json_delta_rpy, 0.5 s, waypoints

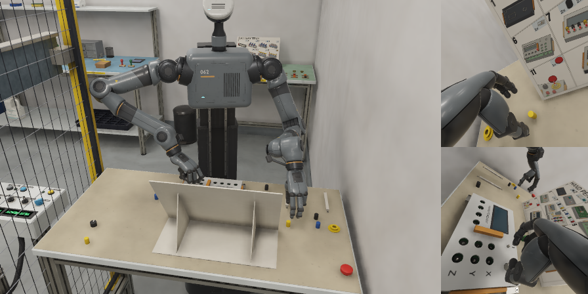R 365 -144 78, 1 3 -100, 64 77 3, 14, tips 17 25 108, 26 67 109, 6 43 75, -13 40 66. L 578 221 87, -1 0 -100, -100 -3 1, 68, tips 17 -5 124, 27 -89 124, 6 -91 125, -13 -40 67. Camera 1590 -120 863, -89 7 -45, 8 100 0

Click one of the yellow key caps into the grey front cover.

{"right": {"position": {"x": 35.7, "y": -90.8, "z": 8.8}, "rotation": {"roll": -1.8, "pitch": 0.5, "yaw": -17.9}, "thumb": {"thumb_x": 0.0, "thumb_y": -0.2, "thumb_z": 0.0}, "index": {"index_x": -0.3, "index_y": -0.7, "index_z": 0.5}, "middle": {"middle_x": 0.0, "middle_y": 0.1, "middle_z": -0.1}, "ring": {"ring_x": 0.0, "ring_y": 0.0, "ring_z": 0.1}}, "left": {"position": {"x": 2.1, "y": -1.8, "z": -32.0}, "rotation": {"roll": 0.0, "pitch": 0.0, "yaw": -1.5}, "grip": 0.42, "thumb": {"thumb_x": 0.0, "thumb_y": -12.0, "thumb_z": 0.1}, "index": {"index_x": -1.2, "index_y": 16.2, "index_z": 0.1}, "middle": {"middle_x": 0.0, "middle_y": 16.7, "middle_z": 0.1}, "ring": {"ring_x": -0.1, "ring_y": 0.3, "ring_z": -0.5}}}
